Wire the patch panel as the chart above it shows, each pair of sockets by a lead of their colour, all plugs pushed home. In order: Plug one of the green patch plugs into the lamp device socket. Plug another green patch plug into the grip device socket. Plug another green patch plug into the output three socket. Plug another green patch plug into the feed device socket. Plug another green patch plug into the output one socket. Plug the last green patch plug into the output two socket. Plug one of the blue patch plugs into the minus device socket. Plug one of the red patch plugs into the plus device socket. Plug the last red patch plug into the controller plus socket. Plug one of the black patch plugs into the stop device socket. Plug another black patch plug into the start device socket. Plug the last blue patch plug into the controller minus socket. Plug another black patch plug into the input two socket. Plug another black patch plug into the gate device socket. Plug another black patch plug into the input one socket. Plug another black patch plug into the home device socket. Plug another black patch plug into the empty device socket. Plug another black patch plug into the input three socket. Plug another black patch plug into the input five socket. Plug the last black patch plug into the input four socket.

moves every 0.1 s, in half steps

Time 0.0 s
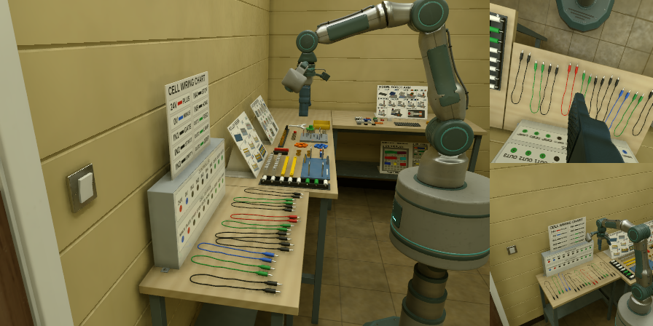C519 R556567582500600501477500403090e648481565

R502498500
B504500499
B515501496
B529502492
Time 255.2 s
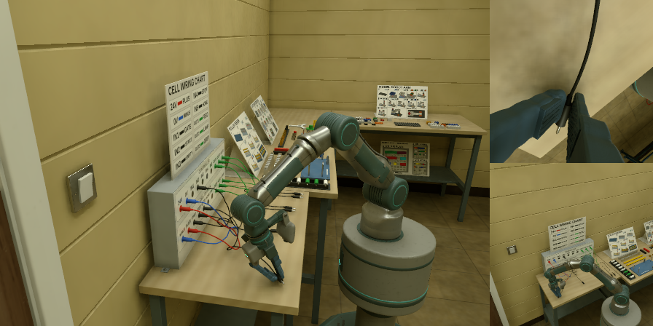C519 R531668482537592511582463543008e575566525

R497468496
R500486500
hold
hold
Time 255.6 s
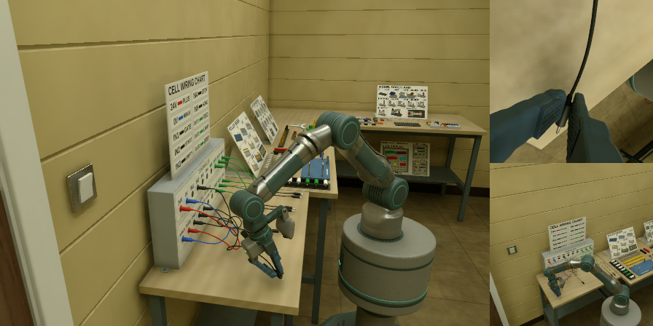C519 R530666482537592511582462543008e576565525

R489472517499510502500
R475448532498522504500
R463430547497542507500
R460428553497558512500
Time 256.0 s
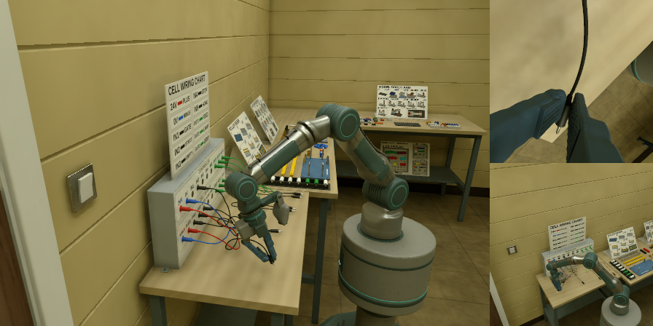C519 R524655489535594501591466524008e577560532

R459430555498566514500
R463436551500568514500
R462442546503568514500
R462446545505566516500
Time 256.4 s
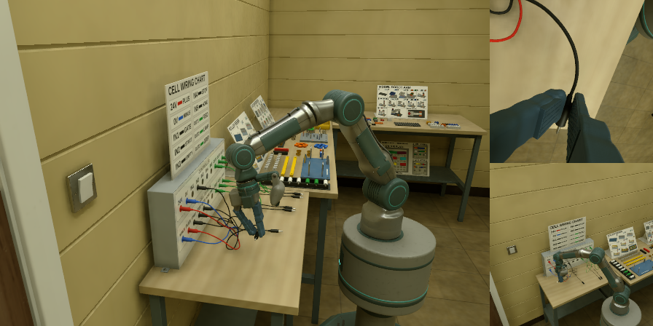C519 R515642500521597487594476475008e583551544

R460448543505566515500
R460450543506568513500
R457454544508568512500
R455458544509568511500
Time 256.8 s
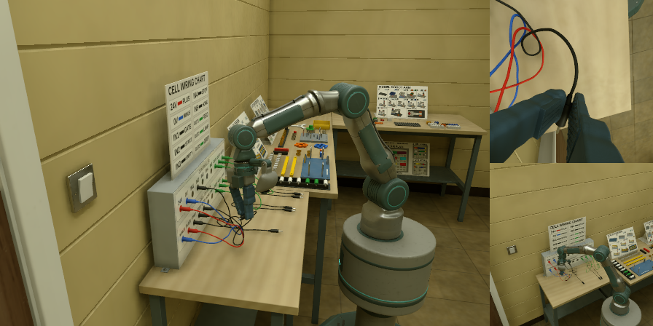C519 R505632509505599486572486432008e588547551

R455460546512568511500
R454464548513568509500
R448470551514568507500
R438478554513566505500
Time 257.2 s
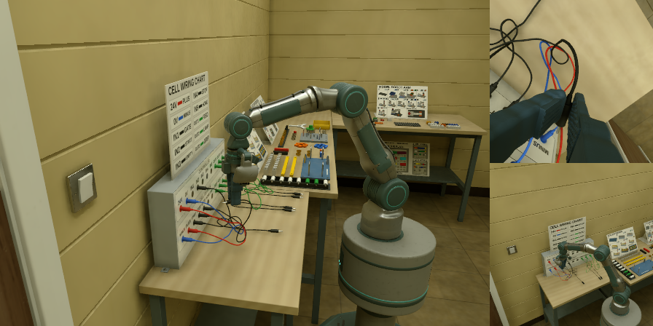C519 R494626520495600496529497404008e588547552

R429490555514566503500
R424500552514562501500
R427506542512550501500
R434508532508536500500
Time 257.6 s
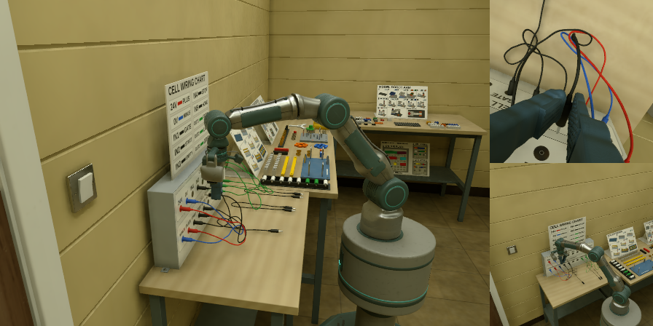C519 R478626530495600507488506401008e574556551

R449504518504518502500
R465504511502506502500
R485498507
R496498503
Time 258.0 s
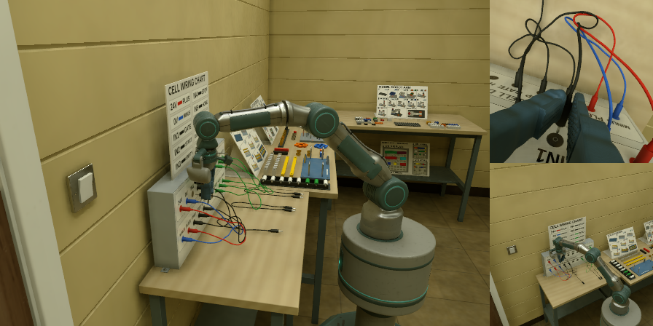C519 R471627532496600508483508402008e566563551

hold
hold
R500498500
R496496501500498502500
R492496503
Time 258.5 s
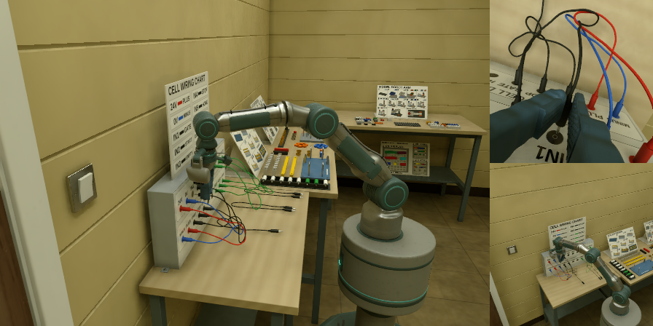C519 R470627532495599509484508402008e566563550

R492496503
R492498503
R490498504
hold
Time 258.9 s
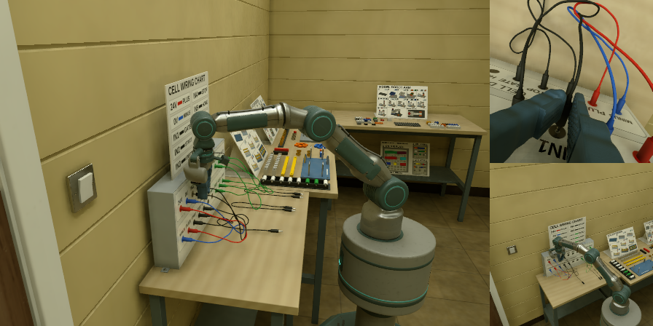C519 R468627533495599509483508402008e564566550

hold
hold
R492498501
R483500505
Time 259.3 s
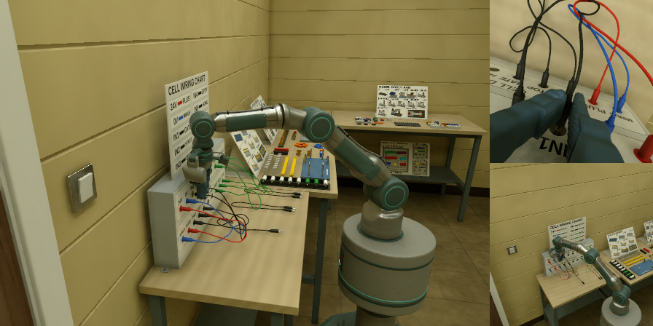C519 R466627533495599509483508402008e563567550

R481500505
R485500505
R488500504
R494500503
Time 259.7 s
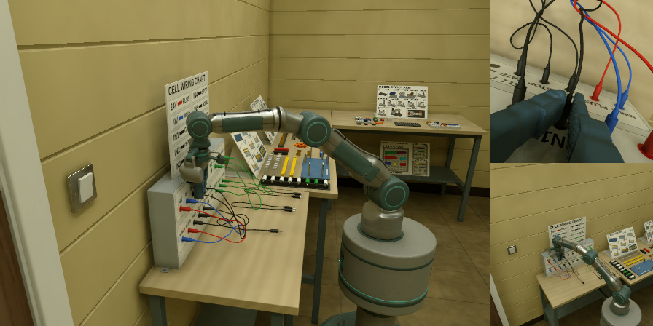C519 R465627533495600509483508402008e560570550

R498500502
R502500502
hold
hold
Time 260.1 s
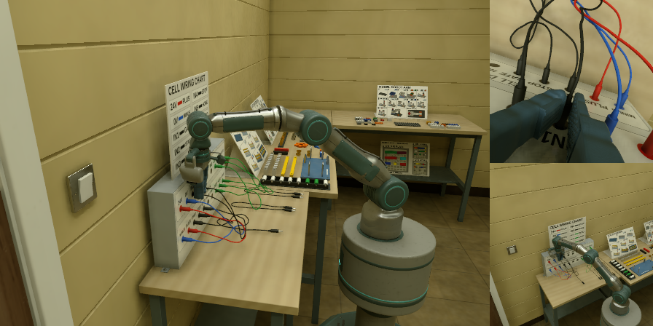C519 R465627533494599509484508402008e560569550

R502498502500500500514
R502498502500500500509
hold
hold
R506494501
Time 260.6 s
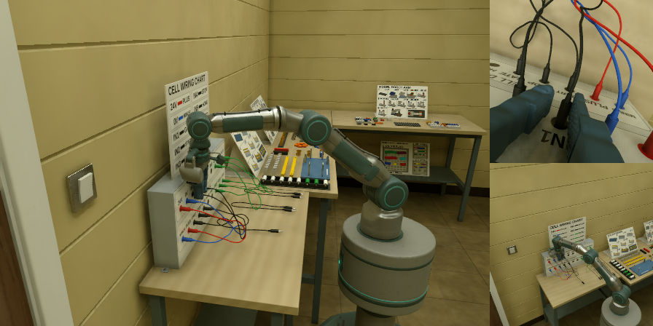C519 R464627533495599509483508402022e560569550

R518476497498494500500
R532460499498484500500
R555456518496466501500
R575468544494448499500
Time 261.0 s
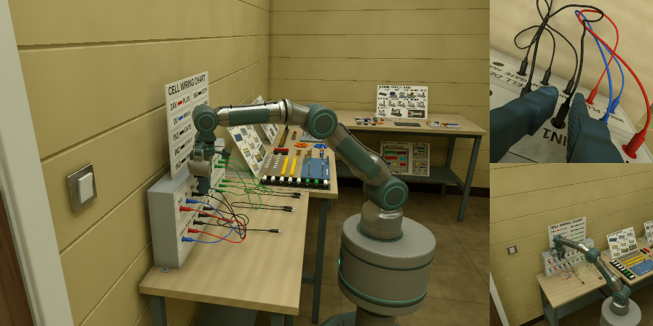C519 R471621534494600506497506400017e568561552

R578488559494436498500
R569508562494432498500
R560520557495430495500
R558522554496430494504
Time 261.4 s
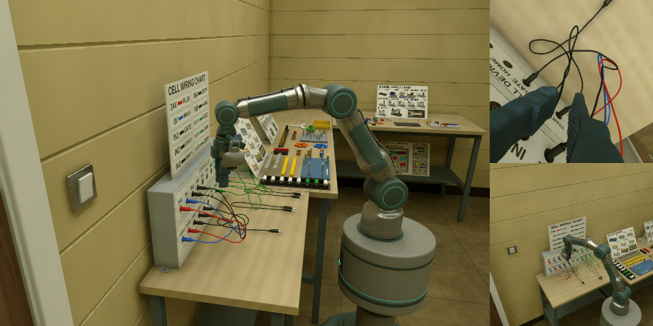C519 R485622546494600499545502411017e583548561

R555522552496432494500
R550522551496432495500
R547522549498430493500
R547522547499430493500
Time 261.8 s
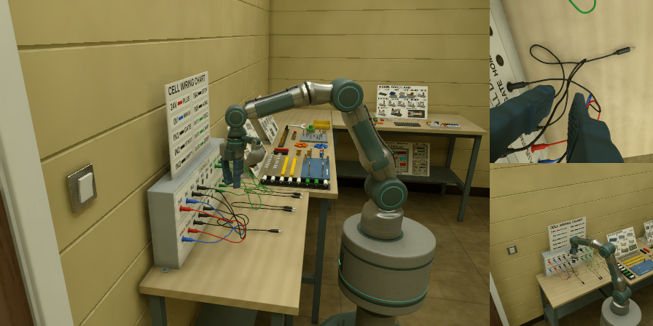C519 R496628556500600494583497444021e589544566

R546524546500430493500
R547526548502432495500
R547528549502432493500
R547528549503430493503
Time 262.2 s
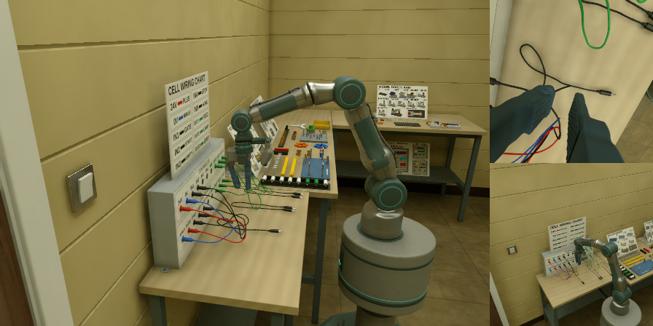C519 R506634566507600496599493492021e592543569

R548526548502430494503
R549526549502432494503
R547530551505432495494
R545534550506430495500
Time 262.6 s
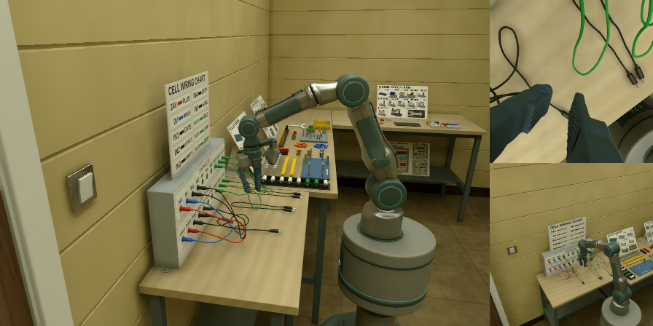C519 R516641577512599502590488543024e596541571

R548536553506430496500
R550538556508432495500
R555540559508432496500
R557544562507432499500
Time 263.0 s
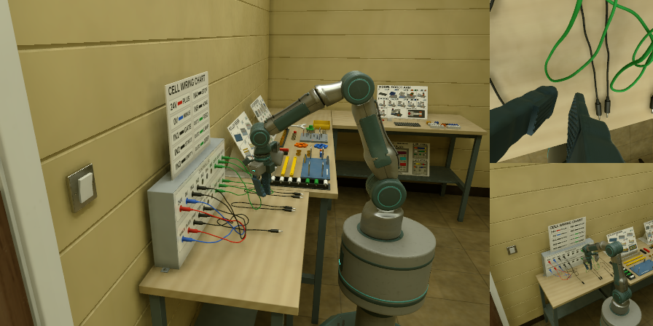C519 R526650589511599513557483581018e602539572

R556548561507438500500
R550548555506448499500
R538546541504468500500
R524542526502486501500
